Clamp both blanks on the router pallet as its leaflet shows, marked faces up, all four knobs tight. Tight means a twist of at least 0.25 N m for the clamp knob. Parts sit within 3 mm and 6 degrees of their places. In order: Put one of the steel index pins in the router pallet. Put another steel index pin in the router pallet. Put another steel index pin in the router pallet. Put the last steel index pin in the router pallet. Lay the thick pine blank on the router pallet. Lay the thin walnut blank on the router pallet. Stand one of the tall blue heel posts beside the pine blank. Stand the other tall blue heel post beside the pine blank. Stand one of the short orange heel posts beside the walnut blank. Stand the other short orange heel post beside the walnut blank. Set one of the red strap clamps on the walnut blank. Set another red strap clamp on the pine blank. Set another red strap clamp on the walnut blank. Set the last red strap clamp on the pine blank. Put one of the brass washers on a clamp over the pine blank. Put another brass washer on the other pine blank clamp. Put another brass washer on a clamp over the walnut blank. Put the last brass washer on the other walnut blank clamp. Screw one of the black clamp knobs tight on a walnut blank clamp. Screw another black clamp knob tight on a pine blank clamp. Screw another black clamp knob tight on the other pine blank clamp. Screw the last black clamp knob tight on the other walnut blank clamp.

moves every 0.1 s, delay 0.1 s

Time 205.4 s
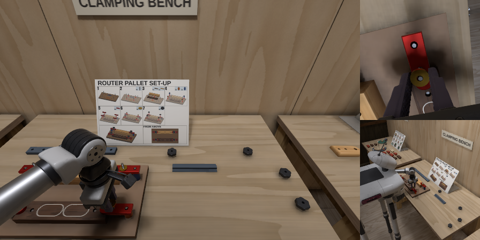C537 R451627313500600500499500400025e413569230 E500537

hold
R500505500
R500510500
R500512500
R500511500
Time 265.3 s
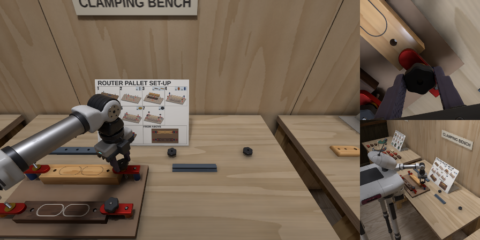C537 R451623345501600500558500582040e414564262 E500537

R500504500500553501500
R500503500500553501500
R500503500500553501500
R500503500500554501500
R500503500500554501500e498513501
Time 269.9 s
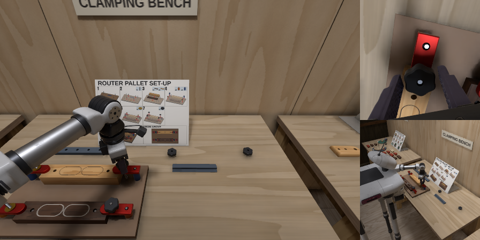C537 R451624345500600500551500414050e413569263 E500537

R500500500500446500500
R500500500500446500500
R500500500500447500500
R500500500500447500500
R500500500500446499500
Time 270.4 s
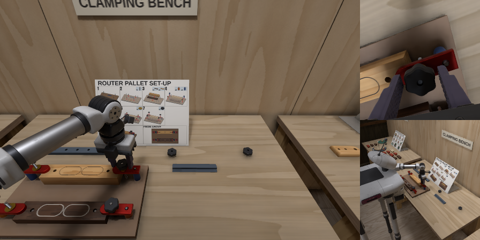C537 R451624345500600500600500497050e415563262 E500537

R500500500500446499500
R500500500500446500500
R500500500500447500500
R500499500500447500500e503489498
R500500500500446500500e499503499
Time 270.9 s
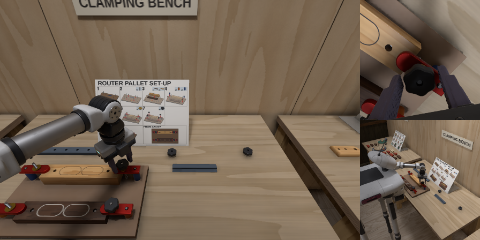C537 R451624345500600500547500588050e417554262 E500537

R500500500500446500500
R500500500500446499500e501496499
R500499500500458500500e500500501
R500500500500480500500
hold
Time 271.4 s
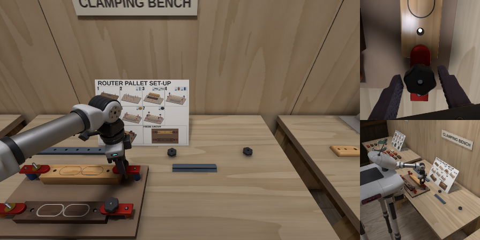C537 R451624345500600500472500596050e417554262 E500537

hold
R500500500500500500460
R500500500500500500460
R500500500500500500460
hold
R500500500500500500490
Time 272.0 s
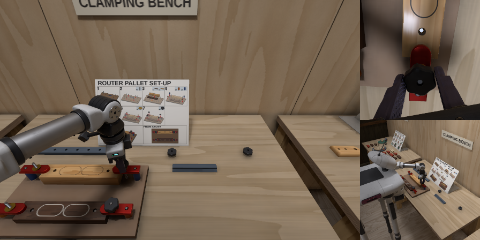C537 R451624345500600500471500596040e417555261 E500537

R500500500500500500490
R500500500500504500490
R500500500500523500500
R500500500500543500500
R500500500500552500500
R500500500500554501500
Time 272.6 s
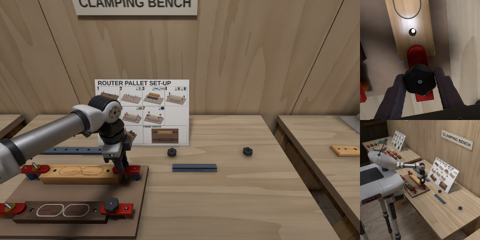C537 R451624345501600500503500600040e416557261 E500537

R500500500500554501500
R500500500500554501500
R500500500500555501500
R500500500500555501500e497515502
R500500500500554501500
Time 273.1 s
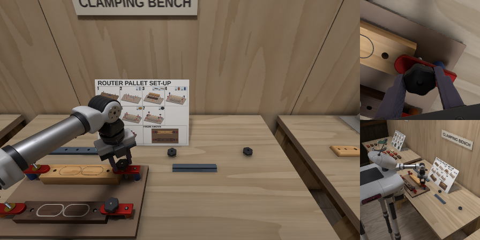C537 R452624345501600500587500550040e414563262 E500537

R500500500501554501500
R500500500501555501500
R500500500500555501500
R500500500500554501500
R500500500501554501500
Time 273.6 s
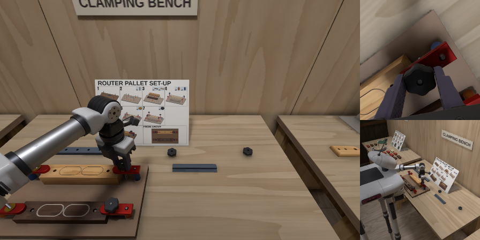C537 R452624345501600500582499443040e413571263 E500537

R500500500501554501500
R500500500501554501500
R500500500501555501500
R500500500501555501500
R500500500501554501500
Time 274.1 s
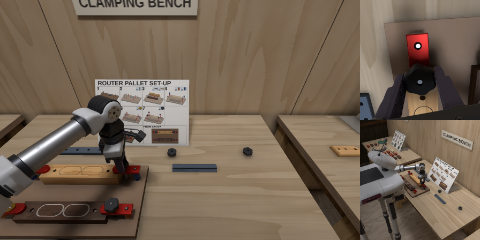C537 R451624345501600499505499400040e413574263 E500537

R500500500501554500500
R500500500501554500500e499509499
R500500500501554500500
R500500500501554500500
R500500500501555500500
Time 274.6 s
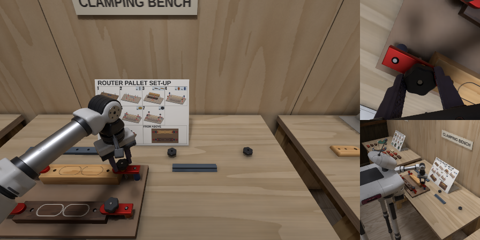C537 R451624345500600499418500443040e413577264 E500537

R500500500501555500500
R500500500501551500500
R500499500501531500500
R500499500500511500500
hold
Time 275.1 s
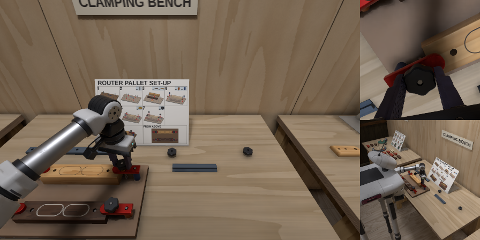C537 R452624345500600500404500527040e413580264 E500537

hold
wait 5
R500498500501500500514
R500498500501500500510
hold
R500498500500500500500
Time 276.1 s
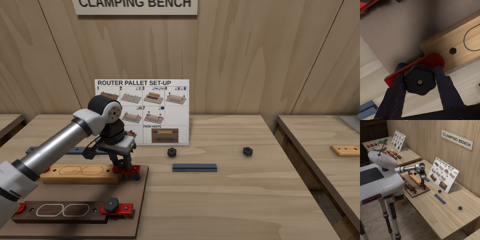C537 R452624345500600500404500528040e413580264 E500537

hold
hold
R500501500500488500500
R500501500500467500500
R500500499500452499500e500498499
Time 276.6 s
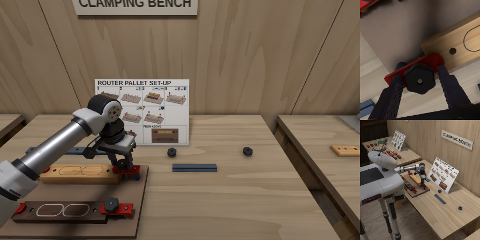C537 R452624345500600500402500522050e413579264 E500537

R500500500500447499500
R500500500500446500500
R500500500500446500500
R500500500500446499500
R500500500500446499500
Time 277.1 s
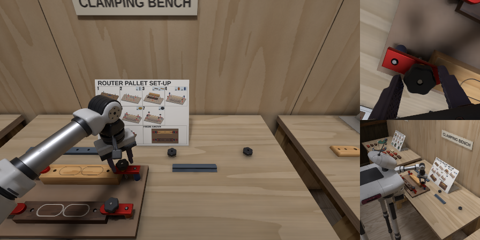C537 R451624345500600500426500432050e413577264 E500537

R500500500500447500500
R500500500500447500500e500496499
R500500500500446499500
R500500500500446499500
R500499500500447500500
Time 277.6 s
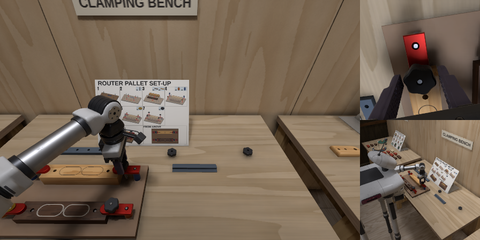C537 R451624345500600500518500402050e413574263 E500537

R500499500500447500500
R500500500500446500500
R500501500500446499500
R500500500500446499500
R500499500500446500500
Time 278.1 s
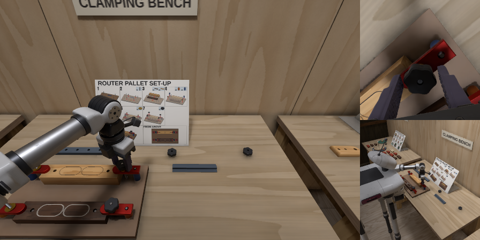C537 R451624345500600500593500462050e413569262 E500537

R500500500500447500500
R500500500500447500500e501494499
R500500500500446500500
R500500500500446500500
R500500500500447500500
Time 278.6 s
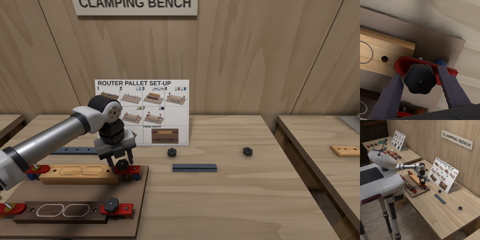C537 R451624345500600500575500566050e415562262 E500537

R500500500501447499500
R500499500501446499500
R500500500500446500500
R501500500499459500500
R500500500500480500500
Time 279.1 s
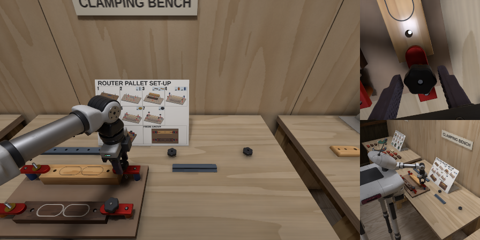C537 R451624345500600500486500599050e417555262 E500537

R500500500
hold
hold
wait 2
R500501500
hold
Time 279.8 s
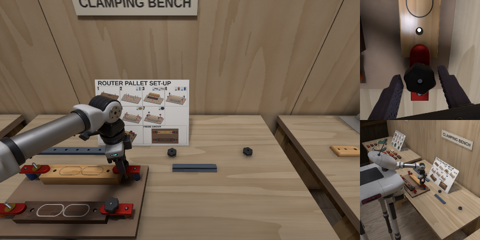C537 R452624345500600500477500597050e417555261 E500537

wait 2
R500500500500500500460
R499500500500500500460
R499500500500500500460
R500500500
R500500500500500500460
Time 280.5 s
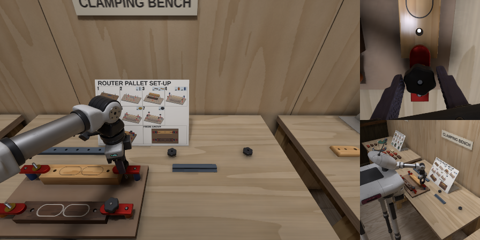C537 R451624345500600500477500597041e417555261 E500537

R500500500500500500490
R500500500500512500490
R500500500500533500490
R500500500500548500500
R500500500500553500500
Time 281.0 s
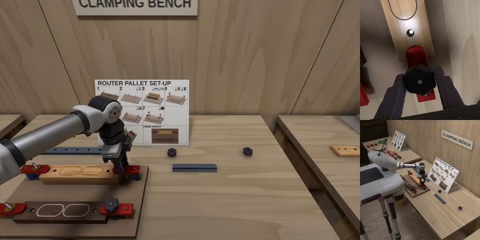C537 R451624345500600500509500600040e416557261 E500537

R500500500500554501500e496516502
R500500500500554501500
R500500500500553501500
R500500500500553501500
R500500500500554501500
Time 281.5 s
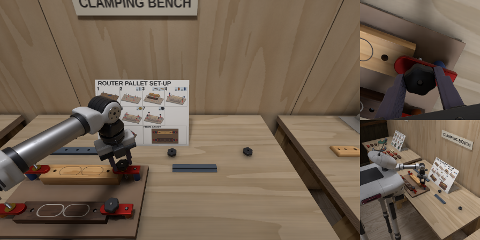C537 R451624345501600500589499546040e414564262 E500537

R500500500500554501500
R500500500500554501500
R500500500500554501500
R500500500501554501500
R500500500501554501500
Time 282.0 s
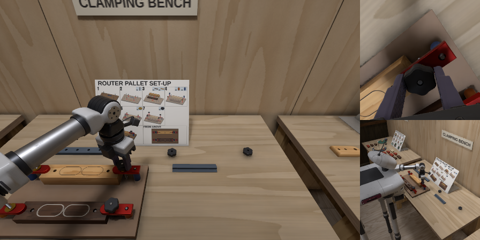C537 R452624345501600499586499449040e413569263 E500537

R500500500501554501500e499510501
R500500500501553501500
R499500500501553501500
R499500500502554501500
R499500500502554501500
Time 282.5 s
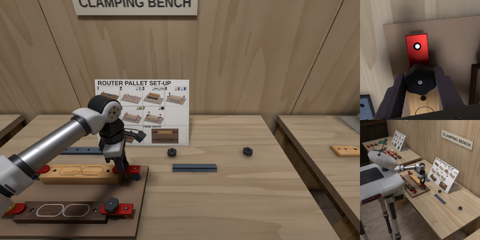C537 R451624345501600499493499400040e413575263 E500537

R500500500501554501500
R500499500501554500500
R500499500501554500500
R500499500501553500500
R500499500501553500500
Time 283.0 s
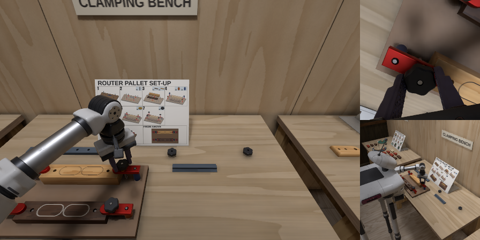C537 R452624345500600499417500444040e413577264 E500537

R500499500501554500500
R500499500501554500500e500509501
R500499500501542500500
R500499500501520500500
hold
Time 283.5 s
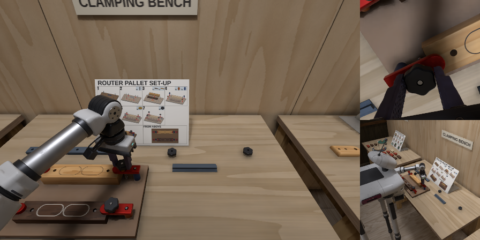C537 R452624345500600499404500527040e413580264 E500537

hold
hold
hold
hold
R500498500
hold
hold
R500498500501500500514
R500498500501500500510
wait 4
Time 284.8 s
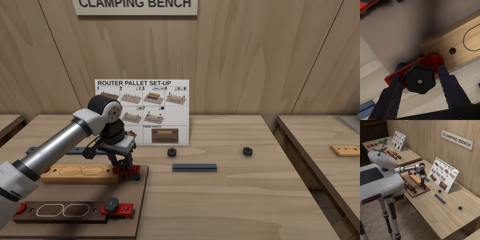C537 R451624345500600500404500528050e413580264 E500537

R500501500500488500500
R500501500500467499500
R500500500500452499500
R500500500500447500500
R500500500500446500500
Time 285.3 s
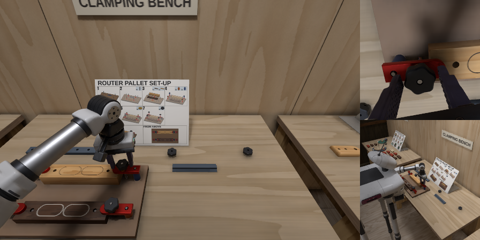C537 R451624345500600500403500476050e413579264 E500537

R500500500500446499500
R500500500500447499500
R500500500500447499500
R500500500500446499500
R500500500500446499500
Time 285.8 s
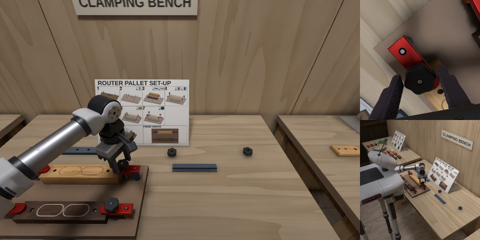C537 R451624345500600500468500405050e413575263 E500537

R500500500500447500500e500496499
R500500500500447500500
R501500500500446499500
R500499500500446499500
R500499500500446500500
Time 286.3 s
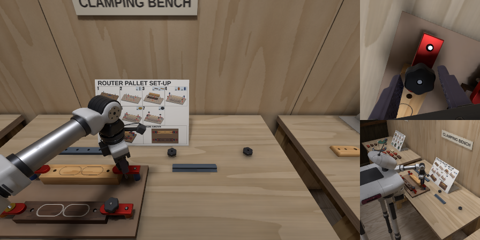C537 R452624345501600500563500422050e413572263 E500537

R500500500500447500500
R500500500500447499500
R500500500500446499500
R500500500500446500500
R500500500500447500500
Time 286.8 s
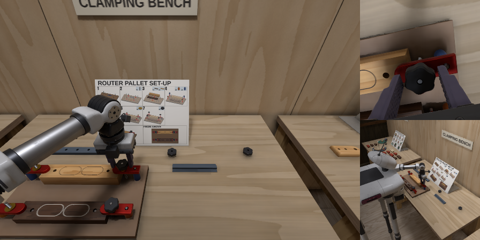C537 R451624345500600500599500512050e414567262 E500537

R500500500500447500500e501492498
R500500500500446500500
R500500500500446499500
R500500500500446499500
R500500500500446500500
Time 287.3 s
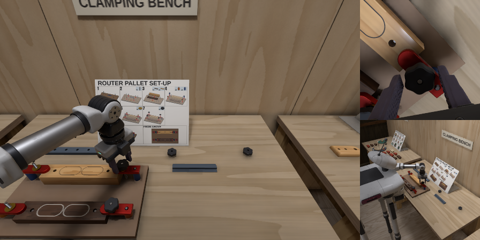C537 R451624345501600500543500590050e415561262 E500537

R500500500500447500500
R500500500500459500500
R500499500500480500500
hold
hold
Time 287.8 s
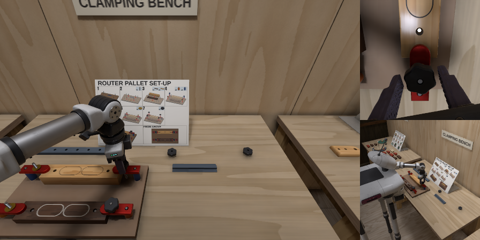C537 R452624345500600500476500597050e417555262 E500537

R500500500500500500500
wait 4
R500501500
hold
hold
hold
R500500500500500500460
R500500500500500500460
R500500500500500500460
hold
R500500500500500500460
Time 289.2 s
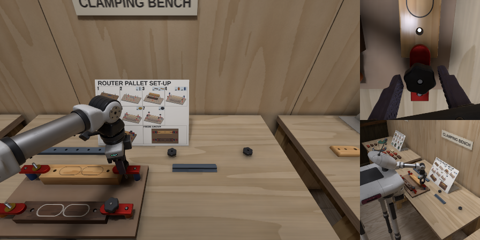C537 R452624345500600500476500597046e417555262 E500537

R500500500500500500490
R500500500500512500490
R500500500500533500490
R500500500500548500500e495516500
R500500500500553500500
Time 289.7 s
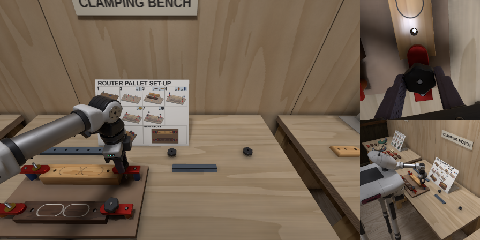C537 R452624345500600500509500600040e416558262 E500537

R500500500500554501500
R500500500500554501500
R500500500500554501500
R500500500500554501500
R500500500500554501500
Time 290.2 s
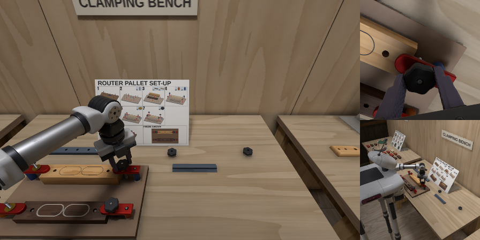C537 R452624345501600500584500555040e414564262 E500537

R500500500500554501500
R500500501500554501500
R500500500501554501500
R500500500501553501500e498512500
R500500500501553501500
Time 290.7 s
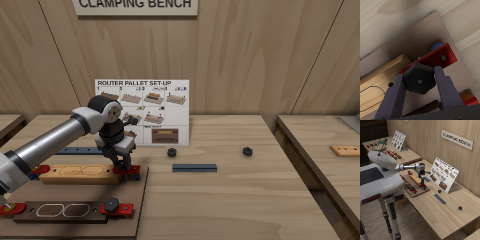C537 R451624345501600500591499458040e413569262 E500537

R500500500501554501500
R500500500501554501500
R500500500501554501500
R500500500501554501500
R500500500501554501500
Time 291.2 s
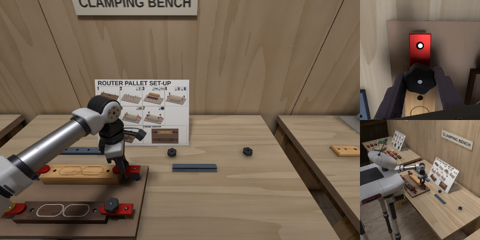C537 R451624345501600499513499401040e413574263 E500537

R500500500501554501500
R500500500501554500500
R500500500501553500500
R500500500501553500500
R500499500501554500500e499510499
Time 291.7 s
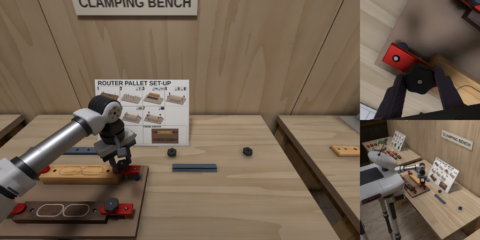C537 R451624345500600499423500436040e413577264 E500537

R500499500501554500500
R500499499501554500500
R500499499501542500500
R500499499500520500500
R500499499500505500500
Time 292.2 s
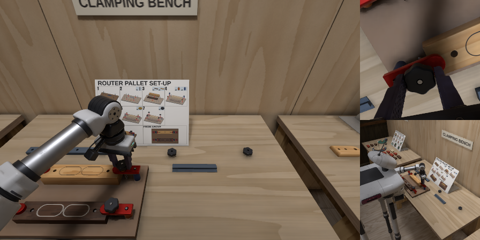C537 R452624345500600500403500524040e413580264 E500537

hold
hold
R500499499500500500514
R500499499500500500510
hold
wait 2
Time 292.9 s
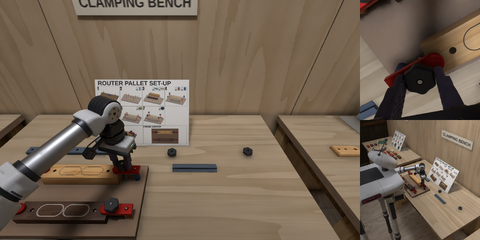C537 R452624345500600500404500529045e413581264 E500537

R500500500
R500501501500487500500
R500500500500466500500
R500500500500452500500
R500500500500447499500
